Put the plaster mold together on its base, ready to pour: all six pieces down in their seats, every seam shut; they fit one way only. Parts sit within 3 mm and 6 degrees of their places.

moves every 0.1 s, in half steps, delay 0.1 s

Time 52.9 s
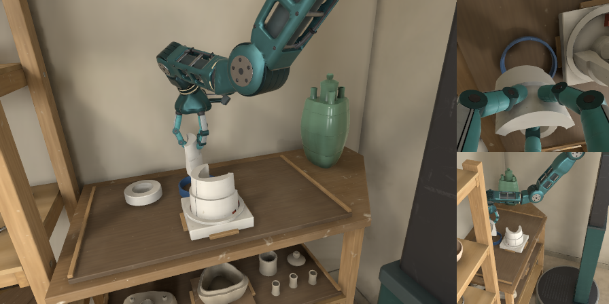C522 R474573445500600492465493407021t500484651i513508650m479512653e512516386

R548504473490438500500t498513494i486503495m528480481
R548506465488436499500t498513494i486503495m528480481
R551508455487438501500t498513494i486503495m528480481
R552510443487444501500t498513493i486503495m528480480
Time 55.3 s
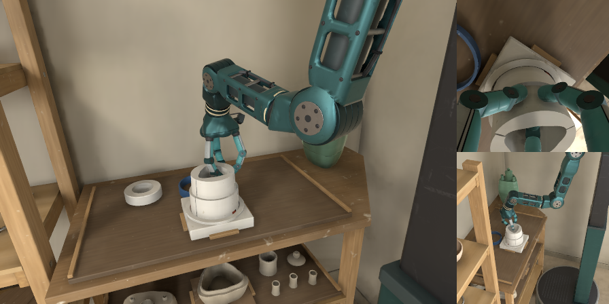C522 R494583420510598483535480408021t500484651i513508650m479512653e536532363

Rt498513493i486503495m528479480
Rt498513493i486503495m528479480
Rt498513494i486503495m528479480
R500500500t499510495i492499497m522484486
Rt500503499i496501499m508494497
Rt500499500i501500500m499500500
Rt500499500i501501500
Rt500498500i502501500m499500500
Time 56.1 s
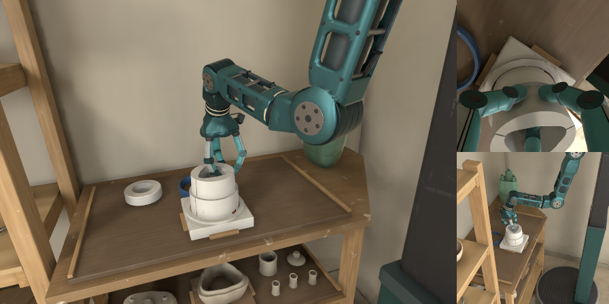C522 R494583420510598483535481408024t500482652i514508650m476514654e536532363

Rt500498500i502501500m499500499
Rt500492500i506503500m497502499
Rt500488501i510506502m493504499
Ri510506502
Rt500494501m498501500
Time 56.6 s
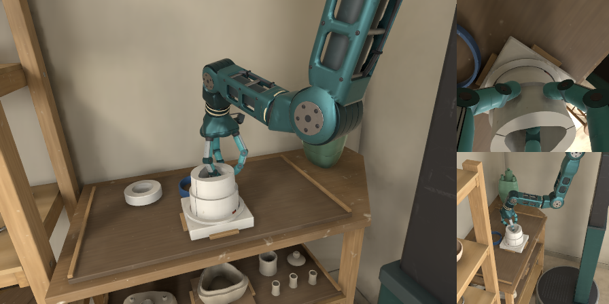C522 R494583420510598483535480408035t500475652i519511651m473515653e536532363

Rt500497500i504502501m502499500
hold
R500496500
R497478500i501501500
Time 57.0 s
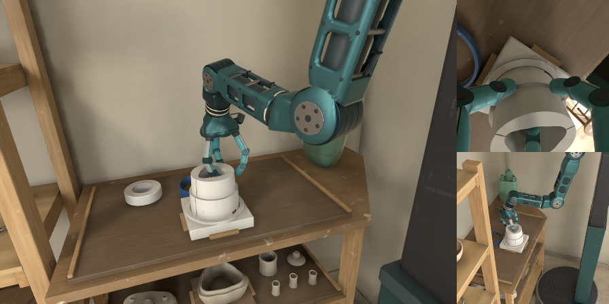C522 R494583420510598483535480408046t500469652i526515652m472516653e536532363

R495458504t500497500i503502500m498501500
R488442514t500496500i504503500m496502500
R478438524502500501500t500498500i502501500m498501500
R470452533503500502500t500494500i506503500m494503500
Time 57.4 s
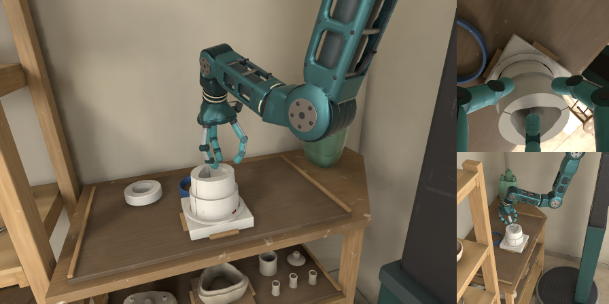C522 R492573421510598483535481408052t500465652i530517652m470517653e534531365

R464472541504502501500t500498500i502501500m498501500
R461490546506502502500t500493500i507504500m494504500
R460502547508502506500t500498500i502501500m498501500
R462512547508502506500t500493500i506504500m494504500
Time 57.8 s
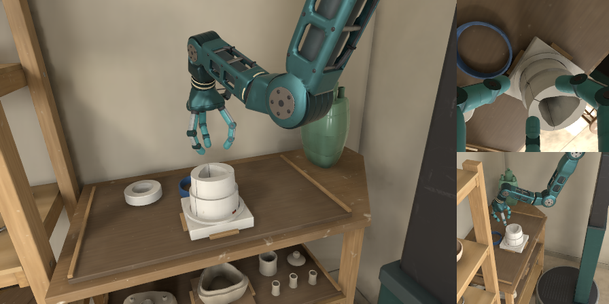C522 R484568430508599487535485407062t500460652i534520653m466520653e527528373

R466520545509502504500t500498500i502501500m498501500
R469532542511502505500t500493500i506504500m494504500
R469540537510502507500t500498500i502501500m498501500
R476546532508502506500t500493500i506504500m494504500
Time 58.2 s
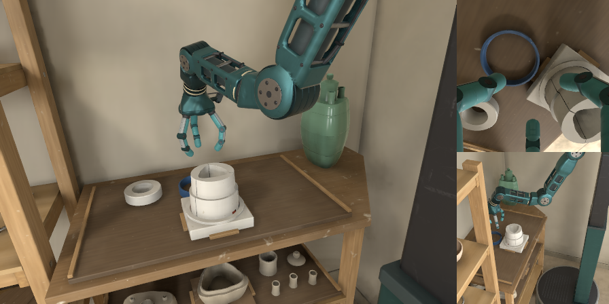C522 R477574440504600493534492406073t500455652i539522653m461522653e523525377

R482550526509502504500t500498500i502501500m498501500
R486556520509502504500t500493500i506504500m494504500
R489556512508502506500t500490500i510506500m490506500
R495550507t500485500i514508500m486508500
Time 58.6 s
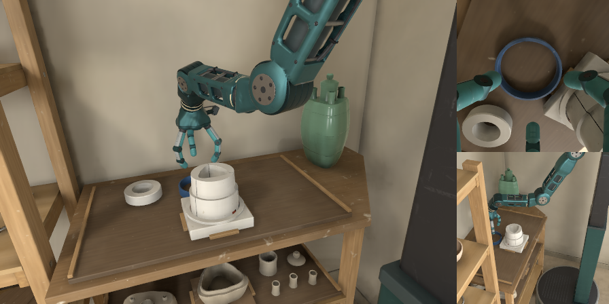C522 R473583445502600498533497405081t500451653i542524653m458524653e521524380

R499540502503500502500t500483500i516509500m484509500
R500522500t500483500i516509500m484509500
Rt500482500i515509500m485509500
Rt500489500m490506499
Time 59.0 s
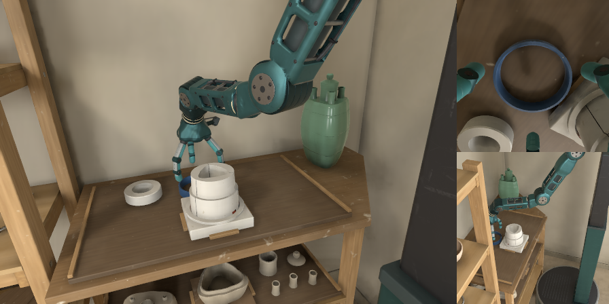C522 R472592445500600500532500405127t500428653i562536653m438536653e521523380

Rt500494500
Rt500498500
Rt500499500
R502502501
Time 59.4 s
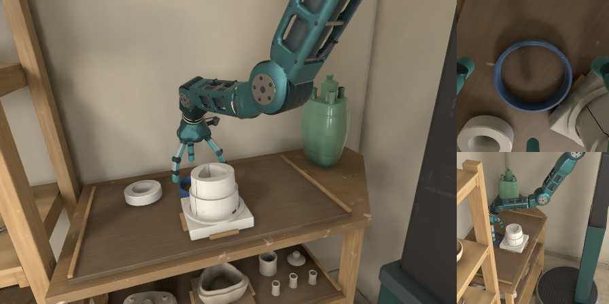C522 R472592445500600500532500405144t500419653i570540653m430540652e521524380

R502512501
R500524500
R500536500
R498544499t500503500i498499500m502499500
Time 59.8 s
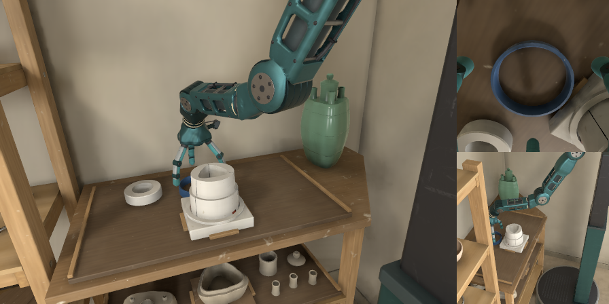C522 R472595445500600500532500405145t500419653i570540653m430540652e521523380

R498542499500502500500t500504501i496498501m505497502
R498534499t500511502i487493503m514492503
R500526500t500503500i498499500m504498500
R502518501t500501499i499500499
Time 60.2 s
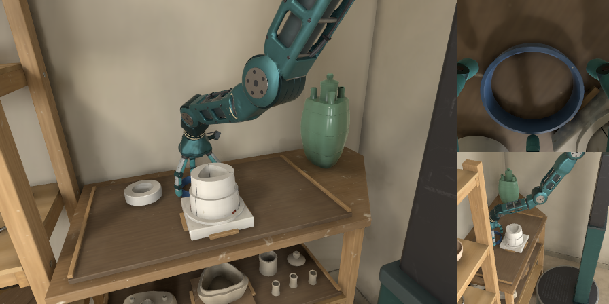C522 R472603445500600500531500405128t500426654i563536655m438536654e518521382

R502510501t500499498i502501498
Rt500503501i495497501m506497501
Rt500515502i481489502m520488502
Rt500503499i498499499m501499499
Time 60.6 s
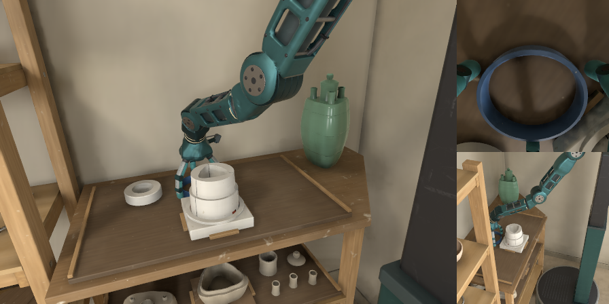C522 R472605445500600500531500405125t500427653i561535654m440535654e517520384

Rt500501498i505503498m494503498
Rt500505500i494496500m507496500
Rt500518501i477487500m524486499
Rt500528500i464479497m537478496
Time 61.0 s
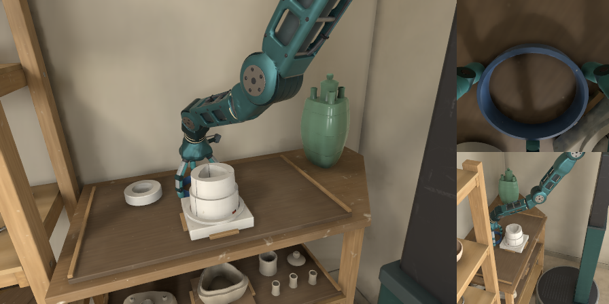C522 R472605445500600500531500405116t500433653i558533654m443533653e517520383

Rt500526499
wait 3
R500498500
R500496500
R500484500
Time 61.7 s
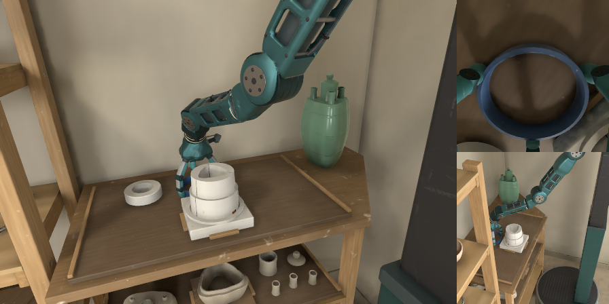C522 R472605445500600500531500405113t500435653i556533653m445532653e517520383

R502470501
R502452501
R502440501
R501428498500498500500
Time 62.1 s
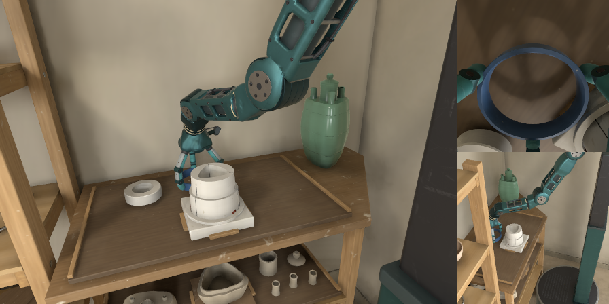C522 R472597446500600500531500405113t500435653i556533653m445532653e520522381

R499422494500496500500
R500436493
R502460494498498499500
R501482498498498499500
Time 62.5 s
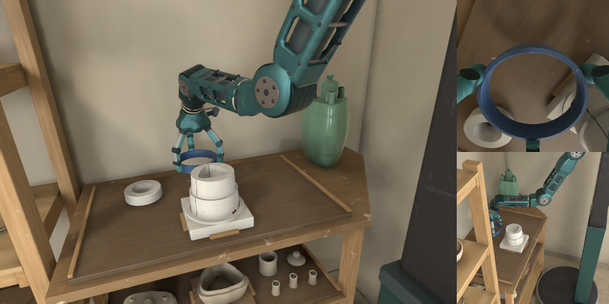C522 R472583445500600501533501406113t500435653i556533653m445532653e522525378

R500494500
hold
hold
R501484496
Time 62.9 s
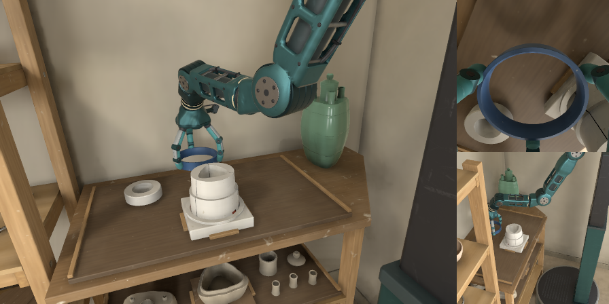C522 R472582444500600500534500406113t500435653i556533653m445532653e522525378

R502464490
R509442477500496500500
R517428458500494500500
R526432435500494500500
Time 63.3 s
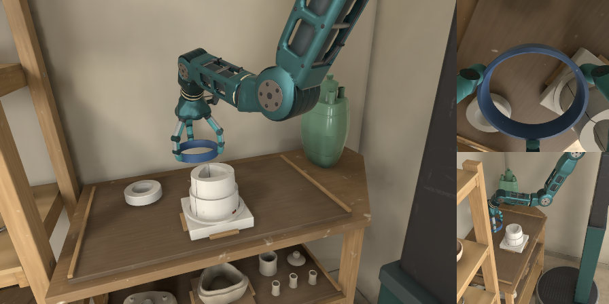C522 R474573441500600501535501406113t500435653i556533653m445532653e523526376

R532448412500492500500
R534472402498492499500
R535492400498492499500
R531508414
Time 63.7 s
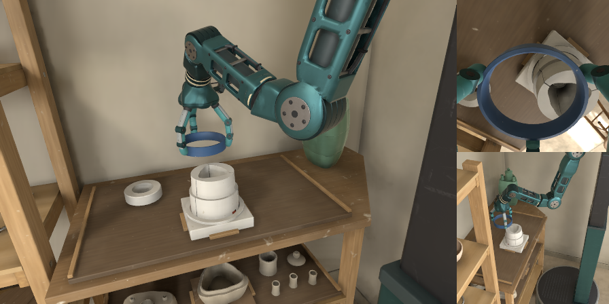C522 R480564423499600501540501408113t500435653i556533653m445532653e531531366

R524518434
R516526455
R509528472
R505518489
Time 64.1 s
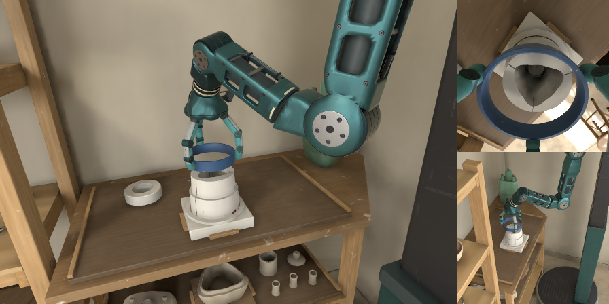C522 R485567411500600501541501409113t500435653i556533653m445532653e540534355

hold
R500500500
hold
R500500500
R501506498
R500512497
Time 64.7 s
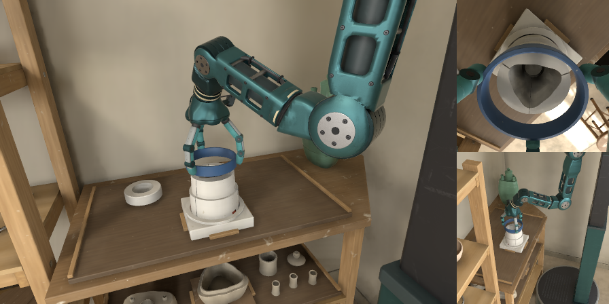C522 R485569409500600501541501409113t500435653i556533653m445532653e541534354

R500518497
R501522498
R501526498
R502530501i468480497
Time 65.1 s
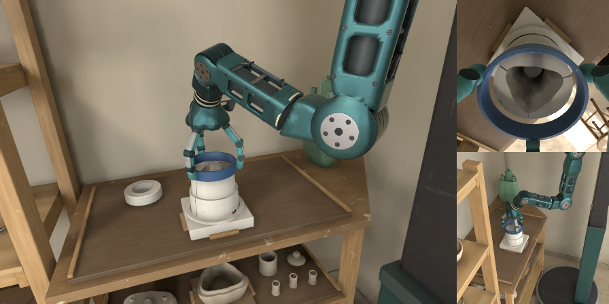C522 R486573409500600500542500409113t500435653i556533653m445532653e542534353

R500532500i468480497
R500532500i468480497
R500528500i468480497
R502524501i468480497
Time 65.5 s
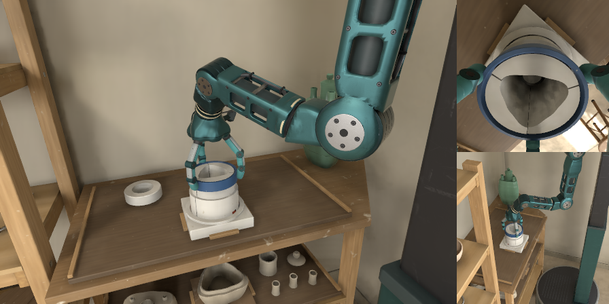C522 R486579409500600500541500409113t500435653i556533653m445532653e544534352

R500518500i468480497
R500514500i468480497
R500512500i468480497m533480496
R500510500i468480497m533480496
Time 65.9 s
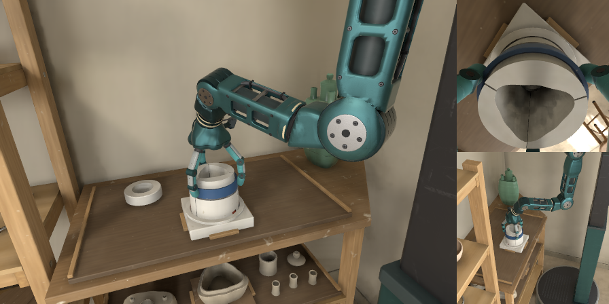C522 R486584409500600500541500409113t500435653i556533653m445532653e544534352

Ri468480497m533480496
R500504500499500502500i468480497m533480496
Ri468480497m533480496
Ri468480497m533480496
